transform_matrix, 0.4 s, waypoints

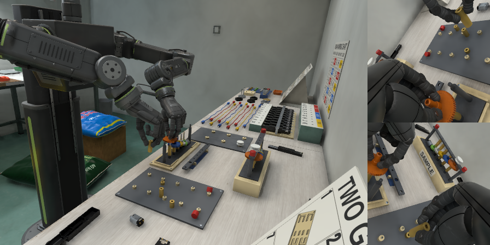R 515 -191 121, 0 0 -100, 84 55 0, 5, tips 13 30 104, 20 49 105, 6 47 106, -8 34 51, -18 34 46. L 503 -56 93, 1 1 -100, -89 46 -1, 5, tips 13 -30 105, 21 -49 105, 5 -47 106, -8 -35 49, -18 -34 45. Base. Camera 829 -677 377, -39 86 -33, 90 43 6
right matrix: -0.547 0.837 0.002 0.515 0.837 0.547 0.000 -0.191 -0.001 0.001 -1.000 0.121; gripper: 0.005; thumb: 0.013 0.030 0.104; index: 0.020 0.049 0.105; middle: 0.006 0.047 0.106; ring: -0.008 0.034 0.051; little: -0.018 0.034 0.046
left matrix: -0.463 -0.886 0.014 0.503 -0.886 0.463 0.007 -0.056 -0.012 -0.009 -1.000 0.093; gripper: 0.005; thumb: 0.013 -0.030 0.105; index: 0.021 -0.049 0.105; middle: 0.005 -0.047 0.106; ring: -0.008 -0.035 0.049; little: -0.018 -0.034 0.045
base: 0.000 0.000 0.000

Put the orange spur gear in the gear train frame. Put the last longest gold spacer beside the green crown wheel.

right matrix: -0.547 0.837 0.002 0.516 0.837 0.547 0.000 -0.192 -0.001 0.001 -1.000 0.121; gripper: 0.000; thumb: 0.014 0.036 0.103; index: 0.020 0.046 0.104; middle: 0.006 0.045 0.105; ring: -0.008 0.035 0.051
left matrix: -0.463 -0.886 0.017 0.503 -0.886 0.463 0.006 -0.057 -0.014 -0.012 -1.000 0.088; gripper: 0.000; thumb: 0.013 -0.036 0.103; index: 0.020 -0.045 0.104; middle: 0.005 -0.043 0.104; ring: -0.008 -0.035 0.050; little: -0.018 -0.034 0.046
